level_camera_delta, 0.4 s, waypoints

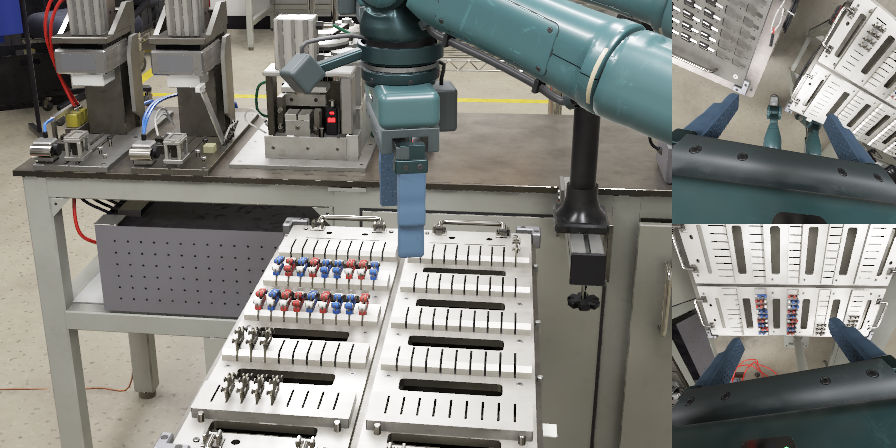R 42 297 1280, 0 100 0, 8 0 -100, 110. L 48 315 819, 0 100 0, -8 0 100, 110. Base. Camera 1432, -1 37 93, 100 2 0

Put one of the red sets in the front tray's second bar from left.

R501500501500500500500 L501500501500500500500 B537540545
